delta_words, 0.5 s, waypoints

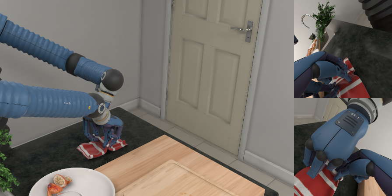R -124 831 1288, -9 99 6, 71 2 70, 0, tips 15 29 144, 25 44 143, 6 45 142, -9 35 58. L -173 831 1334, 10 99 -5, 71 -3 70, 1, tips 15 -31 144, 24 -48 142, 6 -47 143, -9 -36 57. Camera 1777, 1 44 90, 100 -3 0

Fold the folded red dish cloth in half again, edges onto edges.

R up 12 near 1 tipaway 0t501515499i497492496m500494497r500500500 L left 1 up 12 close 1t501485499i499505498m500508496r500500500
